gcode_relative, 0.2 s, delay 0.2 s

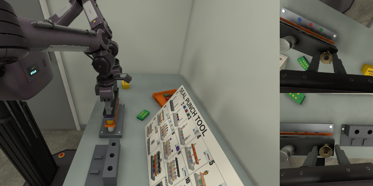R 443 -90 1012, 0 0 -100, 11 -99 0, 44. L 443 95 1014, 0 0 -100, -35 94 0, 31. Base. Camera 551 -583 1401, 4 85 -53, 100 -3 3

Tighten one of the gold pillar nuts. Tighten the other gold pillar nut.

T1 G91 G1 X0.2 Y-0.6 Z0.2 A0.0 B0.0 C21.3 S45.7
T2 G91 G1 X-0.2 Y-0.4 Z0.1 A0.0 B0.0 C21.1 S46.0
